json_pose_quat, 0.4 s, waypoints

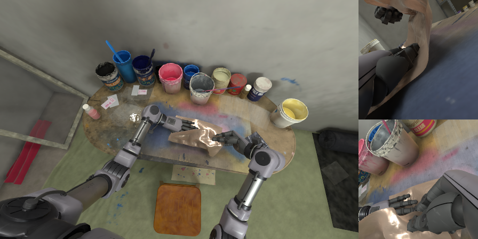R 464 -39 624, -32 89 -32, 85 12 -51, 0, tips 16 40 126, 21 52 126, 5 54 127, -11 47 122, -28 48 109. L 473 133 454, 7 -40 -91, -13 90 -41, 29, tips 55 -104 74, 30 -143 97, 5 -153 102, -20 -145 98, -44 -123 84. Base. Camera 216 26 1248, 39 18 -91, 42 -91 0
{"right": {"position": [0.464, -0.039, 0.624], "rotation": [0.552, -0.634, -0.507, -0.189], "gripper": 0.000, "thumb": [0.016, 0.040, 0.126], "index": [0.021, 0.052, 0.126], "middle": [0.005, 0.054, 0.127], "ring": [-0.011, 0.047, 0.122], "little": [-0.028, 0.048, 0.109]}, "left": {"position": [0.473, 0.133, 0.454], "rotation": [0.019, -0.072, 0.975, -0.208], "gripper": 0.029, "thumb": [0.055, -0.104, 0.074], "index": [0.030, -0.143, 0.097], "middle": [0.005, -0.153, 0.102], "ring": [-0.020, -0.145, 0.098], "little": [-0.044, -0.123, 0.084]}, "base": [0.000, 0.000, 0.000]}

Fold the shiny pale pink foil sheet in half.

{"right": {"position": [0.474, -0.039, 0.624], "rotation": [0.565, -0.645, -0.488, -0.162], "thumb": [0.017, 0.065, 0.117], "index": [0.020, 0.039, 0.121], "middle": [0.005, 0.044, 0.122], "ring": [-0.010, 0.047, 0.122], "little": [-0.028, 0.049, 0.109]}, "left": {"position": [0.469, 0.135, 0.449], "rotation": [0.014, -0.073, 0.979, -0.190], "gripper": 0.015, "thumb": [0.056, -0.104, 0.074], "index": [0.029, -0.137, 0.102], "middle": [0.005, -0.145, 0.110], "ring": [-0.020, -0.143, 0.099], "little": [-0.044, -0.124, 0.084]}}
